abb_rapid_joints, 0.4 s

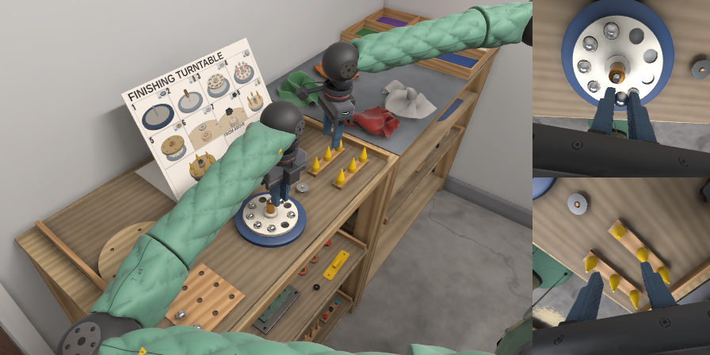R joints 101 37 -101 108 97 -84 0, 740 -90 134, 0 0 -100, 93 -36 0, 48. L joints 76 44 -74 118 -97 101 -105, 673 134 97, -1 0 -100, 5 -100 0, 17. Torso joints 630. Camera 162 564 761, 59 -45 -67, -61 -80 0
T_ROB_R: MoveAbsJ [101.0,37.2,-100.6,107.5,96.5,-83.6,0.0], vmax, fine, tool0;
T_ROB_R: g_MoveTo 48.1;
T_ROB_L: MoveAbsJ [75.6,43.6,-73.6,117.7,-96.7,100.5,-104.9], vmax, fine, tool0;
T_ROB_L: g_MoveTo 16.5;
Set_torso [630.1];

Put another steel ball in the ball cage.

T_ROB_R: MoveAbsJ [101.0,37.3,-100.6,107.6,96.5,-83.6,0.1], vmax, fine, tool0;
T_ROB_L: MoveAbsJ [74.4,39.2,-75.3,114.4,-99.7,99.1,-104.1], vmax, fine, tool0;
T_ROB_L: g_MoveTo 0.0;
